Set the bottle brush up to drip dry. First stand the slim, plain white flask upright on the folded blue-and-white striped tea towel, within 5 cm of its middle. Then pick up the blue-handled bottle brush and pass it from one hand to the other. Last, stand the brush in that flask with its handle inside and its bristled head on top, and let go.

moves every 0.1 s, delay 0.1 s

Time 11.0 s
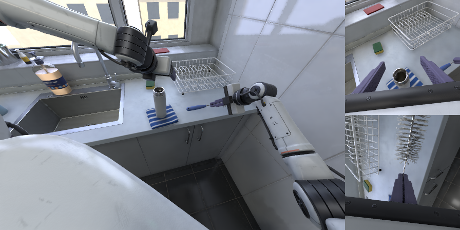C546 R554603375469574560518567428002e577568260 L488559373516564575598500479100e406492312

hold
R499499500501499500500 L500499500500500500494
R495495499502498498500e498504499 L499495499500501500500
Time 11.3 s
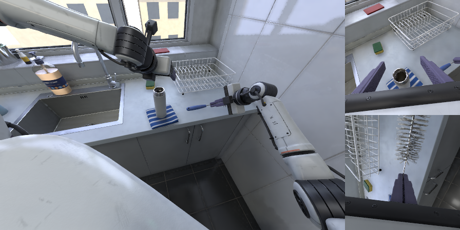C546 R554603375469573561518567428002e577568260 L488559373516564575598500479100e406492312

R491489497503497495500e498505499 L499491497500502500500
R484482496505495492500 L499488496499503499500
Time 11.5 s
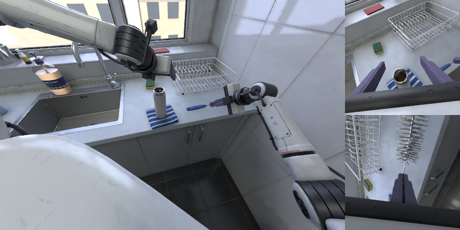C546 R553601374470573561521568430002e576570260 L487558372517564575598500478094e405492311

R481477495506492489500 L500483496499504499500
R478474495507491488500 L499479494499505499500
